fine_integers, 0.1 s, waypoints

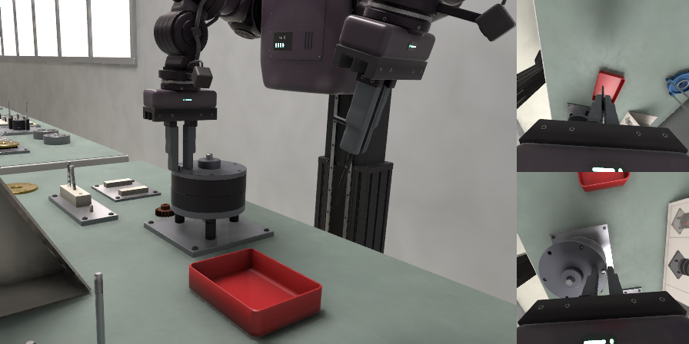R 462 76 134, 0 0 -100, 100 -9 0, 16. L 460 428 223, 4 -26 -97, 99 14 0, 5. Base. Camera 855 725 293, -64 -74 -22, -76 65 4
46208,7595,13425,23212,21135,-22,1598,45954,42789,22260,19190,22183,-2550,462,0,0,0

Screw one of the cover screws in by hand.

46217,7607,13464,14810,27683,-42,1598,45947,42794,22241,19262,22177,-2504,0,44,56,-3
